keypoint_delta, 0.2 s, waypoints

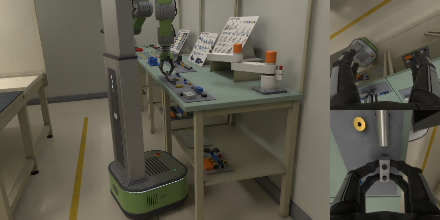R -2 371 2004, 0 100 0, -98 0 -20, 16, tips 18 -16 146, 18 16 146, -18 15 146, -18 -18 146. L -393 204 2211, 0 100 0, 27 0 96, 126, tips 18 74 147, 18 -74 147, -18 -74 147, -18 74 147. Base. Camera 1196, -1 30 95, 100 4 0

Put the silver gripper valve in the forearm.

R500476500485501497514501503t500518492i500479490m500479490r500521491 L500500500500500500500500500 B500500500
